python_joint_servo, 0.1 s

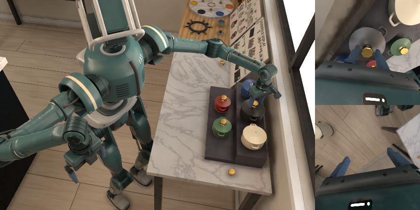R joints 49 92 -16 126 -68 115 -140, 275 -381 379, 0 0 -100, 0 100 0, 110. L joints 69 51 -59 65 72 -97 160, 546 425 189, 0 0 -100, -50 -87 0, 46. Torso joints 459. Base. Camera 737 -598 1216, -41 52 -75, 78 63 1
right.servo_j([0.851, 1.612, -0.273, 2.201, -1.181, 2.010, -2.446])
right.gripper.move(0.110)
left.servo_j([1.201, 0.883, -1.031, 1.138, 1.255, -1.697, 2.794])
left.gripper.move(0.046)
torso.move(0.459)
base.move(0.000, 0.000, 0.000)

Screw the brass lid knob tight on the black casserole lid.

left.servo_j([1.201, 0.882, -1.030, 1.136, 1.254, -1.697, 2.800])
